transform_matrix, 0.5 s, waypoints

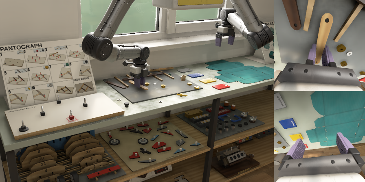R 165 -448 190, 0 0 -100, 0 -100 0, 94. L 142 169 34, 0 0 -100, 17 -99 0, 21. Base. Camera -1130 929 600, 80 -47 -38, -50 -87 2
right matrix: 1.000 0.002 -0.003 0.165 0.002 -1.000 0.001 -0.448 -0.003 -0.001 -1.000 0.190; gripper: 0.094
left matrix: 0.985 0.172 0.002 0.142 0.172 -0.985 -0.003 0.169 0.002 0.003 -1.000 0.034; gripper: 0.021
base: 0.000 0.000 0.000

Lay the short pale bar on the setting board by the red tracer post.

right matrix: 1.000 0.002 -0.003 0.165 0.002 -1.000 0.001 -0.447 -0.003 -0.001 -1.000 0.189
left matrix: 0.761 0.648 0.005 0.105 0.648 -0.761 -0.002 0.264 0.002 0.005 -1.000 0.090; gripper: 0.000
